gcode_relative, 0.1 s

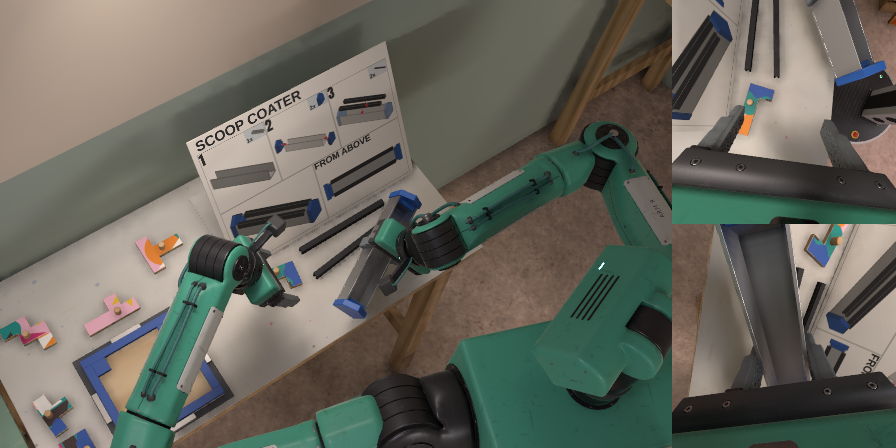R 433 168 107, 40 29 -87, 52 71 48, 44. L 404 361 141, 15 -47 -87, -95 -31 0, 90. Base. Camera -168 481 1498, 43 -16 -89, -23 -97 6

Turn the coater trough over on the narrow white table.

T1 G91 G1 X-0.2 Y-1.2 Z-2.9 A-0.9 B2.4 C-2.8 S33.9
T2 G91 G1 X-0.3 Y0.9 Z0.4
